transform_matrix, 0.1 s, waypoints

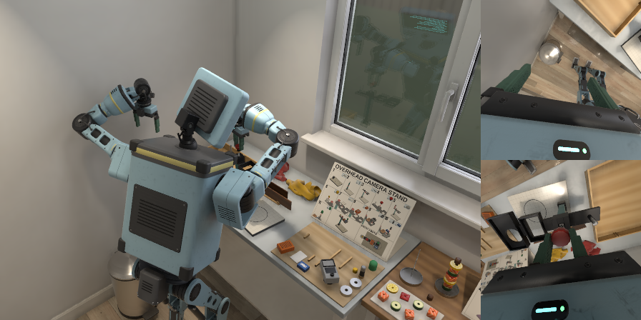R 475 -11 344, 0 -2 -100, 45 89 -1, 33. L 333 421 405, 0 1 -100, 1 -100 -1, 110. Base. Camera -996 -820 1370, 73 40 -55, 48 -88 0
right matrix: -0.893 0.451 0.003 0.475 0.451 0.893 -0.016 -0.011 -0.010 -0.013 -1.000 0.344; gripper: 0.033
left matrix: 1.000 0.007 0.002 0.333 0.007 -1.000 0.010 0.421 0.002 -0.010 -1.000 0.405; gripper: 0.110
base: 0.000 0.000 0.000

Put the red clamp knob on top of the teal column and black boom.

right matrix: -0.893 0.450 0.007 0.476 0.450 0.893 -0.015 -0.009 -0.013 -0.011 -1.000 0.339; gripper: 0.001
left matrix: 1.000 0.001 0.000 0.333 0.001 -1.000 0.000 0.420 0.000 0.000 -1.000 0.405
